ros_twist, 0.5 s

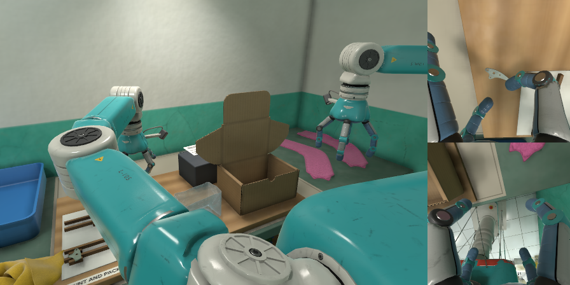R 416 -146 164, 0 0 -100, -74 -67 0, 100, tips 0 -57 123, 57 0 123, 0 57 123, -57 0 123. L 623 363 62, 0 0 -100, -58 -82 0, 28, tips 0 21 112, 96 0 108, 0 -21 111, -96 0 109. Base. Camera -68 334 415, 89 -26 -37, -28 -96 0

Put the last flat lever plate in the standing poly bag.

right_twist: {linear: {x: -0.001, y: 0.000, z: 0.000}, angular: {x: 0.00, y: 0.00, z: 0.00}}
right_gripper: {position: 0.101}
right_thumb: {thumb_x: 0.000, thumb_y: 0.000, thumb_z: 0.000}
right_index: {index_x: 0.000, index_y: 0.000, index_z: 0.000}
right_middle: {middle_x: 0.000, middle_y: 0.000, middle_z: 0.000}
right_ring: {ring_x: 0.000, ring_y: 0.000, ring_z: 0.000}
left_twist: {linear: {x: -0.012, y: 0.002, z: -0.046}, angular: {x: 0.00, y: 0.00, z: 0.04}}
left_gripper: {position: 0.028}
left_thumb: {thumb_x: 0.000, thumb_y: 0.000, thumb_z: 0.000}
left_index: {index_x: 0.000, index_y: 0.000, index_z: 0.000}
left_middle: {middle_x: 0.000, middle_y: 0.000, middle_z: 0.000}
left_ring: {ring_x: 0.000, ring_y: 0.000, ring_z: 0.000}
cmd_vel: {linear: {x: -0.003, y: 0.000}, angular: {z: -0.004}}
